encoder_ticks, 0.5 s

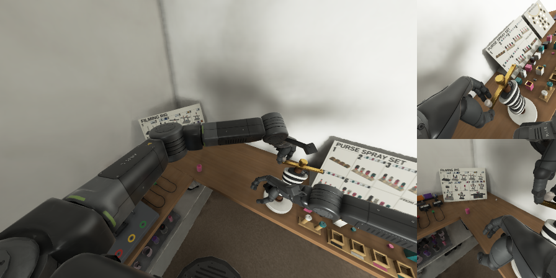R joints 71 59 -101 119 51 -24 70, 386 -96 962, -18 55 -82, 95 32 0, 41, tips 14 19 124, 24 75 125, 6 74 125, -10 41 66, -22 40 59. L joints 79 1 -80 78 55 -62 43, 503 -173 1067, -2 -12 -99, -79 61 -6, 24, tips 15 -27 124, 24 -67 125, 6 -66 125, -10 -40 65, -22 -39 59. Torso joints 397. Base. Head 15 41. Camera 74 20 1497, 72 20 -66, 26 -97 0
2860,2720,901,3401,2632,1778,2843,41,14,19,124,24,75,125,6,74,125,-10,41,66,-22,40,59,2947,2065,1143,2936,2678,1339,2536,24,15,-27,124,24,-67,125,6,-66,125,-10,-40,65,-22,-39,59,397,0,0,2048,2220,2520

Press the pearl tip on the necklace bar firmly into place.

2857,2719,901,3398,2629,1779,2844,41,14,19,124,23,75,125,6,75,125,-10,41,65,-21,39,59,3021,2031,1139,2893,2732,1264,2501,24,15,-26,124,24,-66,125,6,-66,125,-10,-40,65,-22,-39,59,400,0,0,2048,2222,2520
